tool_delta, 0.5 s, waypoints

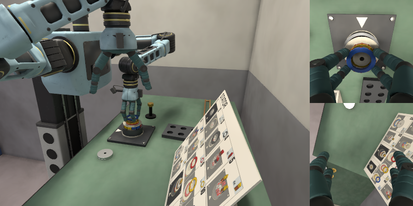R -84 131 481, 0 100 0, 97 0 25, 112, tips 19 -66 131, 19 66 131, -19 66 131, -19 -66 131. L -98 358 794, 0 100 0, 24 0 97, 41, tips 19 28 131, 19 -29 131, -19 -29 131, -19 28 131. Base. Camera 451, 0 35 94, 100 0 0

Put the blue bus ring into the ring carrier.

R500500500500500499500t500500500i500500500m500500500r500500500 L500501512500500500485t500492498i500513497m500514497r500487497 B500500500
